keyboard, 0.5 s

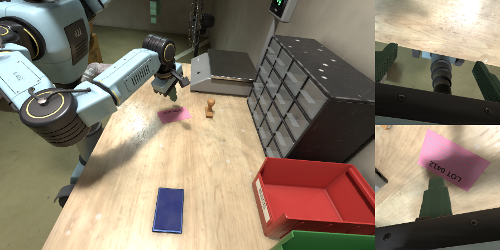R -15 396 573, 21 94 28, -47 35 -81, 0. L -109 197 844, -1 100 0, -3 -1 -100, 110. Camera 484, 6 68 73, 100 -9 0

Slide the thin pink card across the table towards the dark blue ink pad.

R> d7 f44 w21 e1
